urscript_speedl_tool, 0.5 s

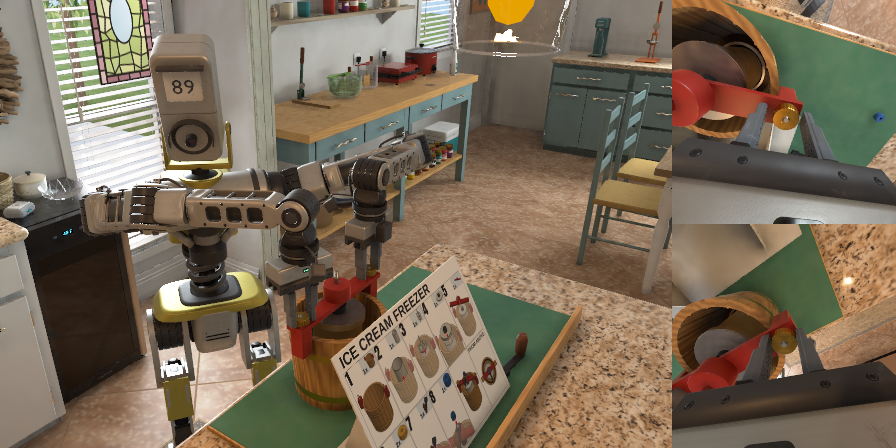R -64 588 896, 0 100 0, -80 0 -60, 31. L 67 589 1078, 0 100 0, 57 0 82, 44. Base. Camera 824, 0 41 91, 100 0 0

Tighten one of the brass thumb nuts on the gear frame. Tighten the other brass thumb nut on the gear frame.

speedl(in_tool([0.000, 0.000, 0.000, 0.00, 0.00, 0.00]), a=5) # right
rq_move(206) # right
speedl(in_tool([0.000, 0.000, -0.001, 0.00, 0.00, -0.81]), a=5) # left
rq_move(153) # left
set_base([0.000, 0.000, 0.000])
